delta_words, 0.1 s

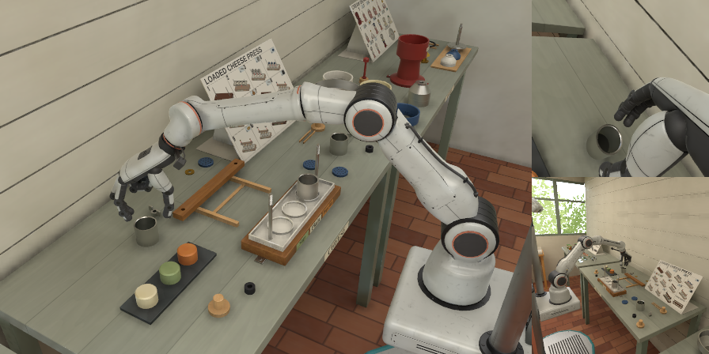R -303 840 1077, 2 100 -1, -100 2 1, 76, tips 22 18 177, 33 115 178, 9 115 178, -14 57 94, -31 55 84. Camera 1772, 0 56 83, 100 0 0

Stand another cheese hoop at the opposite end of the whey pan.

R left 12 down 4 near 3 tipleft 1 open 1t500500500i500500500r500500499l501500499
